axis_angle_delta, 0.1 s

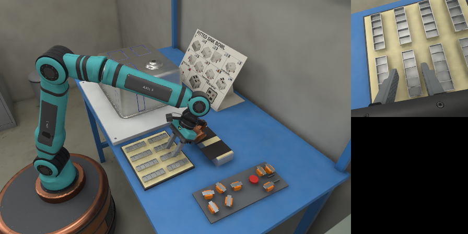R 382 -564 25, -52 13 -84, 25 97 0, 42. Base. Camera -125 -1105 794, 55 56 -63, 71 -70 0

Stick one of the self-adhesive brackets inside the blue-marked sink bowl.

position: -0.1 0.0 -1.2; rotation: 0.31 0.95 0.00 2.0
base: 0.0 0.0 0.0
